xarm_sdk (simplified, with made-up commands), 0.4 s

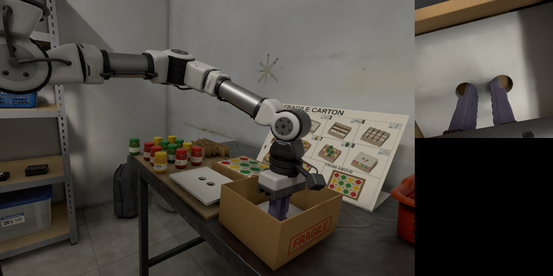R 696 -299 18, 0 0 -100, -100 4 0, 17. Base. Camera 300 -546 302, 58 79 -22, 81 -58 6
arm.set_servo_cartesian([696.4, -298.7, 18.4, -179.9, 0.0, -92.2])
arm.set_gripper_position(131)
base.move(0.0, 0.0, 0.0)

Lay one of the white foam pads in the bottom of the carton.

arm.set_servo_cartesian([696.7, -298.8, 17.7, -179.9, -0.1, -92.2])
arm.set_gripper_position(209)
